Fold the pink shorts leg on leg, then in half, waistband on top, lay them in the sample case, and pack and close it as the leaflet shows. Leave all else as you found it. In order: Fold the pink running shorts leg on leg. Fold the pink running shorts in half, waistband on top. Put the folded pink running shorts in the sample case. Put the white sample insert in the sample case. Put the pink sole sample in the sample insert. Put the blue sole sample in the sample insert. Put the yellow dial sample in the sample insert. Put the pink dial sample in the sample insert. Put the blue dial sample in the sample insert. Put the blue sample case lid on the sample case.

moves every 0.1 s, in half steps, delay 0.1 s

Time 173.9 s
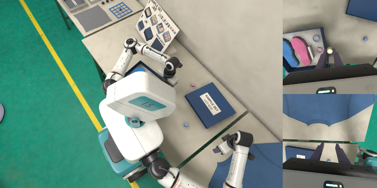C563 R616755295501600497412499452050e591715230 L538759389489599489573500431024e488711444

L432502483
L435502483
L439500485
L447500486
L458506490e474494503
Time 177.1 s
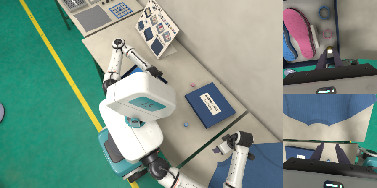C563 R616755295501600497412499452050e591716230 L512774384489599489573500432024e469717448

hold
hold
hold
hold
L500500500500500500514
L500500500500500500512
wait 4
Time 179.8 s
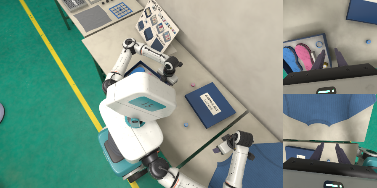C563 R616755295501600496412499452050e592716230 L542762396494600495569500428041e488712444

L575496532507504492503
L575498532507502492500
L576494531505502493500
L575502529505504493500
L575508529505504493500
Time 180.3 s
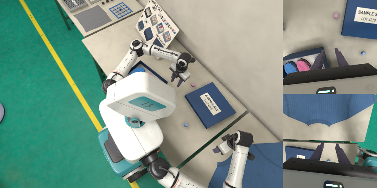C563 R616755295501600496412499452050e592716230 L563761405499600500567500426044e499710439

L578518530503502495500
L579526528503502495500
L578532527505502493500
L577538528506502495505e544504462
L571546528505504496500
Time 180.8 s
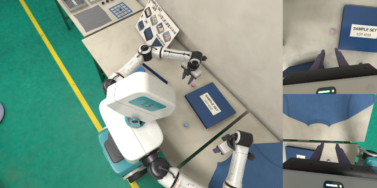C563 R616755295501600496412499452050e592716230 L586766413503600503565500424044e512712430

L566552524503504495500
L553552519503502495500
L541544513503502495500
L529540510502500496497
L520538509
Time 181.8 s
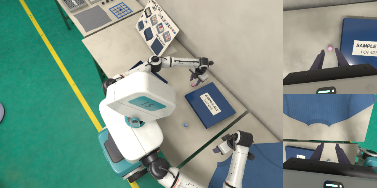C563 R616755295501600497412499452050e592716230 L604786421506600506563501422046e525719416

hold
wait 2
L500506500
L500514500500500500503
L501520502
L503522500499502498496
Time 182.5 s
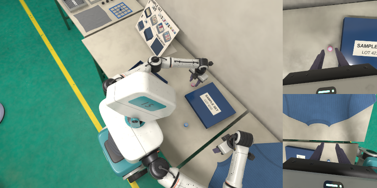C563 R616755295501600497412499452050e592716230 L604788421506600506563501422046e525720416

L503524500
L501526502500500500494
L503522500500500500504
L503518500500500500490
hold
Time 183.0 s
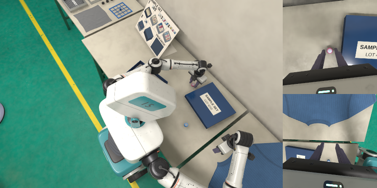C563 R616755295501600497412499452050e592716230 L605794421507600506562500422036e525723415

L500504500500500500503
hold
hold
hold
hold
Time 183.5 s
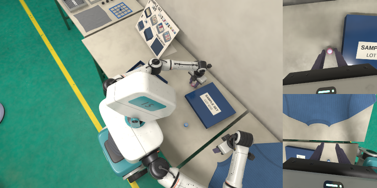C563 R616755295501600497412499452050e592716230 L605795421507600506562500422040e525724415

hold
L500500500500500500460
hold
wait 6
L500492500
L498484501
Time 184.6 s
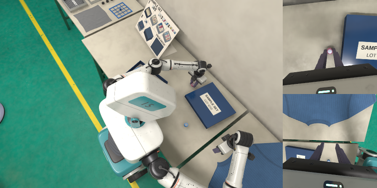C563 R616755295501600497412499452050e592716230 L605795421507600506562500422025e525724415

L497478500
L499474498
L500468497
L501462494
L499458496e498472504
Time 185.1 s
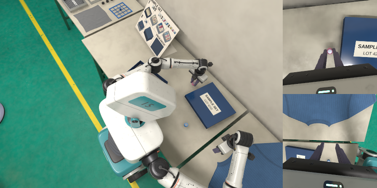C563 R616755295501600497412499452050e592716230 L605789421507600506562500422025e525721416

L499452498
L494444499
L490438498500498500500
L485440497
L476446496
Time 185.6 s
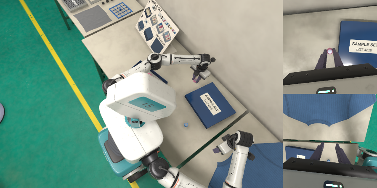C563 R616755295501600497412499452050e592716231 L604775420507600506563500422025e524714418

L468458492498498501500
L462470492498496501500
L457478488
L452482485501498502500
L443484484500496503500e459492535
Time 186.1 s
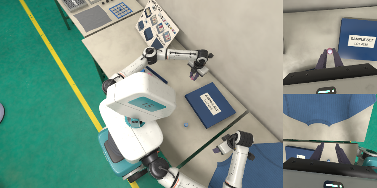C563 R616755295501600497412499452050e592717231 L595764418507600506564500423025e516710426

L438486481498496501500
L435488480498496501500
L432492480
L431494481498496501500
L432496480498496501500
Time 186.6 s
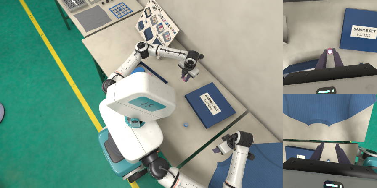C563 R616755295501600497412499452050e592716230 L578760413507599507567500426025e505709435

L435496480
L438500481500498503500e464496519
L438502481500496503500
L434502479498496501500
L431504478
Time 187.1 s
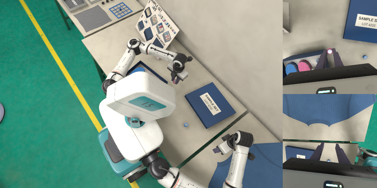C563 R616755295501600497412499452050e592716230 L560760407507599508569501428025e493709442

L430504480498498501500
L430502480
L431502481500496503500
L435500483
L442500485
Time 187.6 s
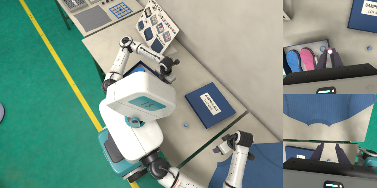C563 R616755295501600497412499452050e592716230 L541760402507599507571500429025e481711446

L447500486498498501500
L455502485498496501500e471492505
L460508486
L467514488
L475524492
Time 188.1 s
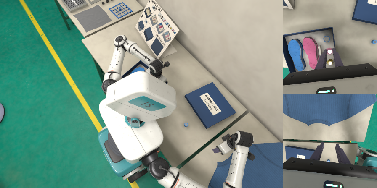C563 R616755295501600497412499452050e592716230 L528761398507600507573500431025e473710448

L483534495
L492534496
L497528500
L501522502
L503518500
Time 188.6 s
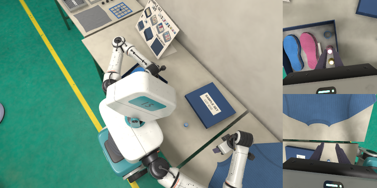C563 R616755295501600497412499452050e592716230 L524769396506600507573500431025e470713448

hold
L500502500
hold
hold
L501500502
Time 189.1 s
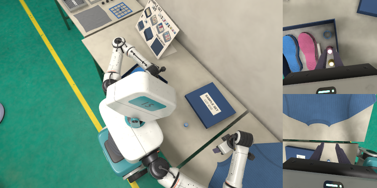C563 R616755295501600497412499452050e592716230 L524771396506600507572500431025e470714448

hold
L500502503
L500502503
L500504503
L500506500
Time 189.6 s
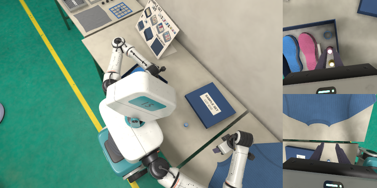C563 R616755295501600497412499452050e592716230 L524771397506600507572500431025e469715448

L499506498
L499506498
L498508501
L498508501
L500506500
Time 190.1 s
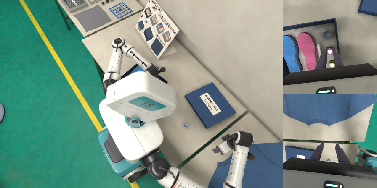C563 R616755295501600497412499452050e592716230 L524773397506600507572500431025e469715448

L502506499
L500508500
L500508500
L500508500
L500508500
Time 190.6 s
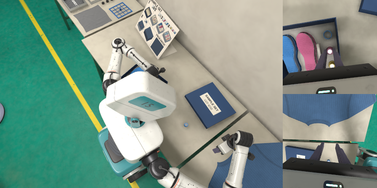C563 R616755295501600497412499452050e592716230 L524775397506600507572500431025e469716448

L500500500
hold
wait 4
L500500500500500500515
L501500502500500500511
hold
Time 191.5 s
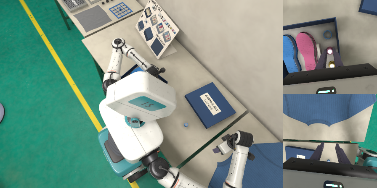C563 R616755295501600497412499452050e592716230 L524775397506600507572500431025e469716448

hold
hold
hold
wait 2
L499488498
L499476498
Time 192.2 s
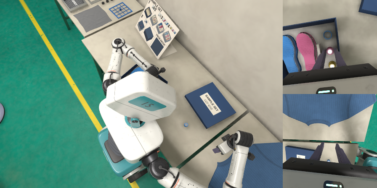C563 R616755295501600497412499452050e592716230 L524775397506600507572500431036e469716448

L500468497
L505462493500500500503
L516454482500502500500
L531452468498504501505
L543468458498504504500
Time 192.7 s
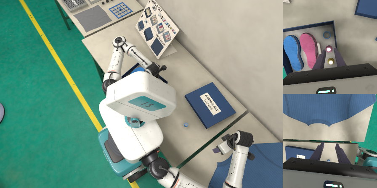C563 R616755295501600496412499452050e592716230 L525766395506600507572500431036e473712448

L552488450498506504500
L558500448498506501500
L561502445498504501500
L560500444498504501500
L559498445497506500506e569488458
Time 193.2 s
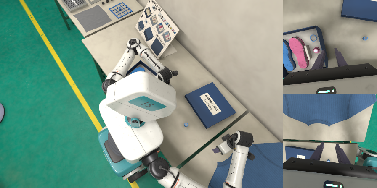C563 R616755295501600496412499452050e592716230 L539761382503600505569501427041e496709440

L557500444497506500500
L557502444497506500503
L559500442498506501500
L557500444497504503500
L559506442497504500500
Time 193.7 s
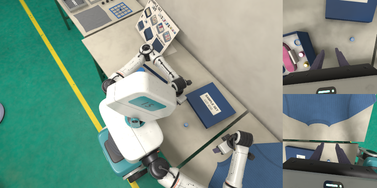C563 R616755295501600496412499452050e592716230 L555761366501600504565502424047e515707427

L562514443497504500500
L560524444497504500500
L557534449499504498500
L553546455499504498500
L549552458497504500500
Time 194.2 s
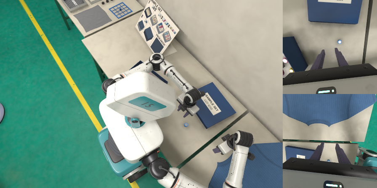C563 R616755295501600496412499452050e592716230 L572766351500600502562502422044e528710411

L539554466497504500505
L529552472e515520470
L519548479
L514542486
L509534492500500500497
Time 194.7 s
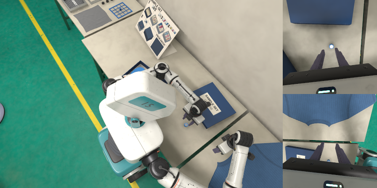C563 R616755295501600497412499452050e592716230 L581780342499600501560501420049e534716401

L506524495
L503512497
L500504500
hold
hold
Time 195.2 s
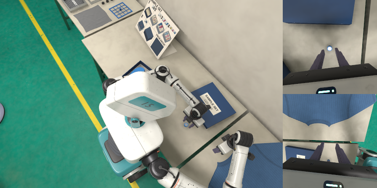C563 R616755295501600497412499452050e592716230 L583786341499600501560501420046e534719399

hold
hold
L501506502
L501514502500500500503
L501522502
L500524500499502498496
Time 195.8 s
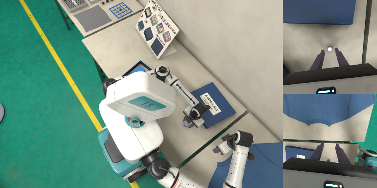C563 R616755295501600497412499452050e592716230 L583788341499600501560501420046e534720399

L500524500
L498524501500500500491
L500522500
L502518499
hold
